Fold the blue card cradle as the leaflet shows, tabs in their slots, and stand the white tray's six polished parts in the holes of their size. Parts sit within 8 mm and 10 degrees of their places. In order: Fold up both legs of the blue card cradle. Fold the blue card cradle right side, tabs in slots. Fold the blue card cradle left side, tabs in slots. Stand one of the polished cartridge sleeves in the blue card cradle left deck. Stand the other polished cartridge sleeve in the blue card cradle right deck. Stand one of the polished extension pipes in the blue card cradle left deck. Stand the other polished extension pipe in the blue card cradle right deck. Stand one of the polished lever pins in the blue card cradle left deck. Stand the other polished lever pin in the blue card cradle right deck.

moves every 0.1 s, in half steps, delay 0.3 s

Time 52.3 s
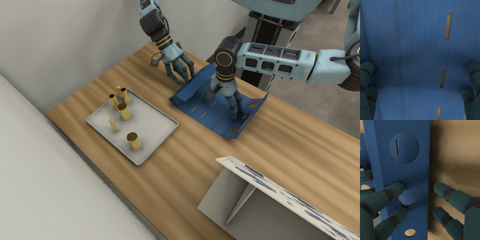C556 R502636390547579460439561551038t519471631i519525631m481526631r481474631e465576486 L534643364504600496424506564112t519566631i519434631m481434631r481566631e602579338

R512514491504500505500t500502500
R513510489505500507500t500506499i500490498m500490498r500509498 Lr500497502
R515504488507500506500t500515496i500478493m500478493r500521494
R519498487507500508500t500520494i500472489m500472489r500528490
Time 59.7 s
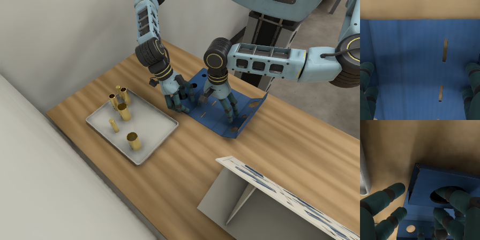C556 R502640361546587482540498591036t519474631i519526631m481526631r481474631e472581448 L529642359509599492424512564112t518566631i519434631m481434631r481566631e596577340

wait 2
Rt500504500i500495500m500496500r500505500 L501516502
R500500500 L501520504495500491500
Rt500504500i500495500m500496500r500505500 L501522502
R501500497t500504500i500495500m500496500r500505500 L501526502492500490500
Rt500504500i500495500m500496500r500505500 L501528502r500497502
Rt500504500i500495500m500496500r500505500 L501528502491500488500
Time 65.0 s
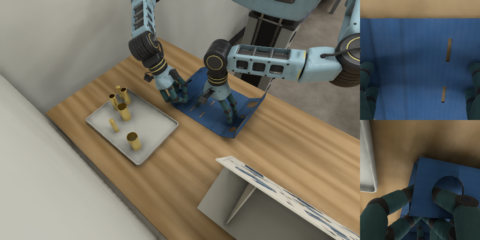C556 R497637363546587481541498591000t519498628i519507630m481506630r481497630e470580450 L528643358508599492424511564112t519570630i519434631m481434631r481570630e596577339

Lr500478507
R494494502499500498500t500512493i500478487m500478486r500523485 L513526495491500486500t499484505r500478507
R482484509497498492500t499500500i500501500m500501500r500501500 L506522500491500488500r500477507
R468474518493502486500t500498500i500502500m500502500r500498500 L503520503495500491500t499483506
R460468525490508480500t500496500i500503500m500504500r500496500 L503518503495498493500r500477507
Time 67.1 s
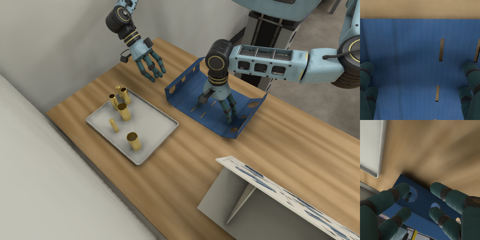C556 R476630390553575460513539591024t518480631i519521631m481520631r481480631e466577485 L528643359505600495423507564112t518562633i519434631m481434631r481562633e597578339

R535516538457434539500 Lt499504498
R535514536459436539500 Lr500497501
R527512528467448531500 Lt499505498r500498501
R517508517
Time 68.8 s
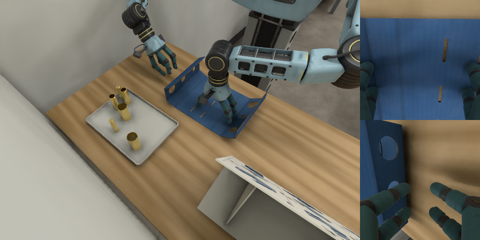C556 R486635402549578460440563549024t518480631i519521631m481520631r481480631e468575497 L528643359506600495423508564112t518566631i519434631m481434631r481566631e597578339

Lr500497501
Lr500496501
Lt500503499
Lr500495502
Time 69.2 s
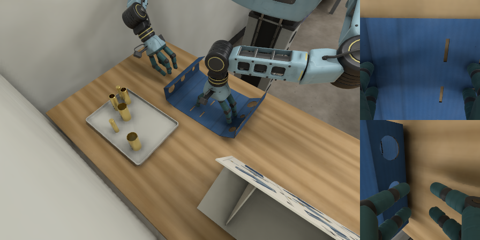C556 R486635402549578460440563549024t518480631i519521631m481520631r481480631e468575497 L528643359506600495423508564112t518567630i519434631m481434631r481568630e597578339

R503504497497500497500t500494500i500505500m500506500r500494500e497496497 Lr500494502
R512512491492500490500e500508494 Lt500502500r500494503
R521518482488500485500i500505500e501516491 Lt500501500r500493503
R535514472
R541504466 Lr500493503
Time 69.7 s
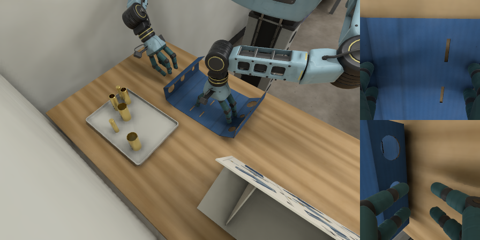C556 R486635401549577460440564549029t518477631i519523631m481523631r481478631e468575497 L528643359506600495423508564112t518568630i519434631m481434631r481568630e597578339

R544494463 Lt500501499r500493503
R544492463497502499500 Lr500493503
R543496465497502497500
R539504468496500495500 Lt501500500r500492503
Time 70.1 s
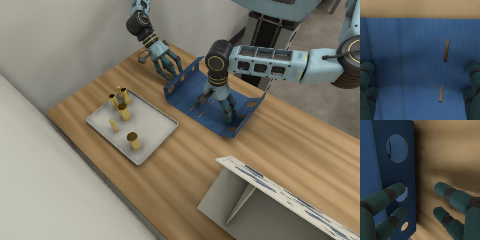C556 R492637397554572456444569545036t518474631i519526631m481526631r481474631e468577495 L528643359506600495423508564112t518567631i519434631m481434631r481567631e597578339

R531510476499500498500
R525514480501500502500
R519516487501500504500 Lr500492503
R514514491501500504500
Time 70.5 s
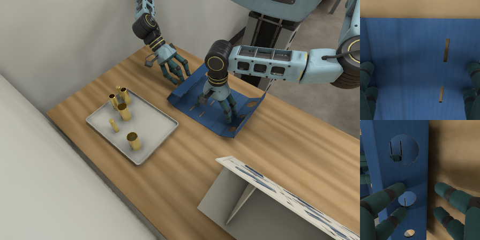C556 R499636391555570455446571545036t518474631i519526631m481526631r481474631e468580491 L528643359506600495423508564112t519567630i519434631m481434631r481567631e597578339

R509510495
Lt500500501r500491503
hold
Lt500499501
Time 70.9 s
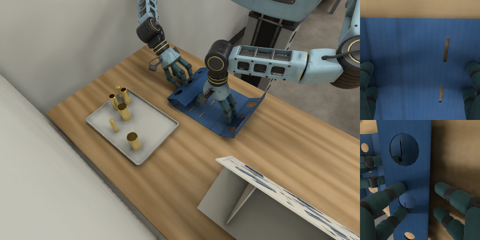C556 R502639389554571456445570545036t518474631i519526631m481526631r481474631e468583488 L528643359506600495423507564112t519567631i519434631m481434631r481567631e597578339

hold
Rr500499500
R503502497504500505500
R507502495510500511500 Lt500500499
R512500491512500515500 L506512498
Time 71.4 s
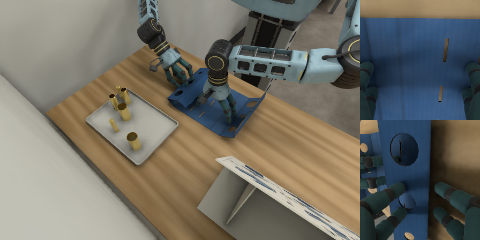C556 R502639389554572456445570545036t518474631i519526631m481526631r481474631e468583487 L528643359505600495423507564112t518566632i519434631m481434631r481566631e597578339

R514496491512500515500
R519492487511500513500 Lr500491503
R520488484510500511500
R522486483508500510500t501498501
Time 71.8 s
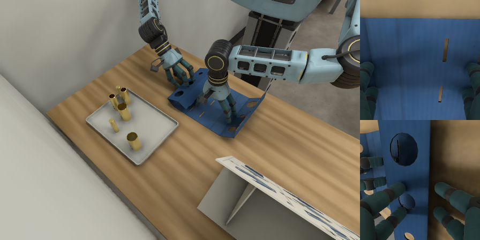C556 R502640388550576458442565548036t518474631i519526631m481526631r481474631e468583486 L528643359505600495423507564112t518566631i519434631m481434631r481566631e597578339

R523482483508498510500 Lt501499501
R525480482507498508500t501495502
R523476483507500508500t500497501
R522478483505500509500i500497499m500497500
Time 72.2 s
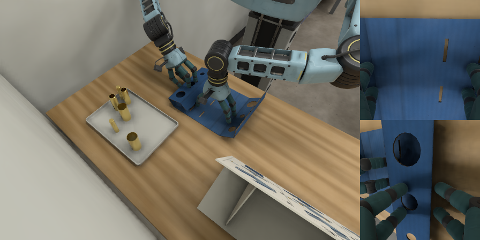C556 R505638386545581463437558552032t518477630i519526631m481526631r481474631e467583481 L528643359506600495423508564112t518566631i519434631m481434631r481566631e597578339

R520482484505500509500i500495499 Lr500491504
R517488487507500508500t499501499i500493499m500493499
R514494491508500510500i500492499m500492499
R509502495508500510500i500491498m500491498 Lr500491503
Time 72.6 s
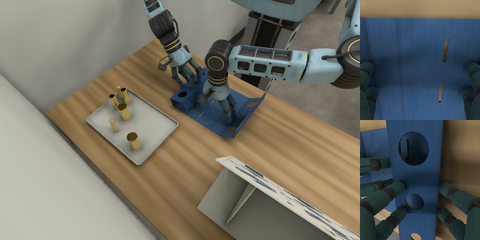C556 R508635384541585466434553554042t519473632i519531632m481531632r481474631e466582476 L528643359505600495423507564112t518566631i519434631m481434631r481566631e597578339

R505508496507500508500i500490498m500490498
R504508499i500494499m500494499
R502504499503500503500t500506499i500490498m500490498r500508499
Ri500492498m500492498r500509498
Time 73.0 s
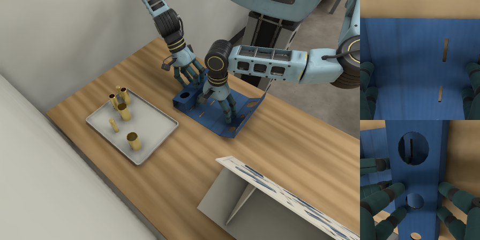C556 R510635383536589470431546556041t518473631i519530632m481530632r481474631e466582472 L528643359506600495423507564112t519566631i519434631m481434631r481566632e597578339

hold
hold
Ri500495499
R506500498501498502500t501500500i500497500m500497500r500498501
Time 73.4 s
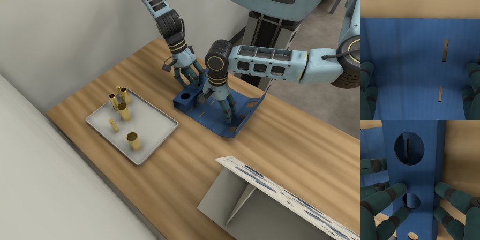C556 R509636383533590472430543557033t518477631i519526631m481526631r481478630e467582471 L528643359506600495423507564112t519566631i519434631m481434631r481566631e597578339

R505502496504498505500t500499500i500499500m500499500r500496501 Lr500491502
R507506495507500508500t500498500i500499500
R507508495510500511500t500496501i500501501m500501501r500492502
R508510497512500515500r500492502
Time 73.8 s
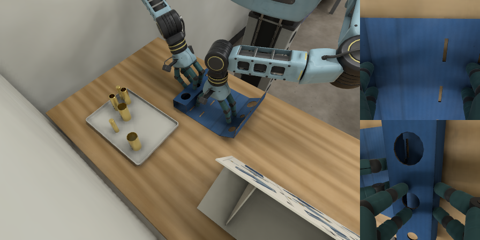C556 R509636383533591473430543557031t519478630i519525631m481525631r481481629e467582471 L528643359506600495423507564112t519566631i519434631m481434631r481566631e597578339

R502496499497500497500r500492502 L502500499500500500500
Rr500491502
Rr500494501 Lr500492503
R501498502r500500499 Lt500500499
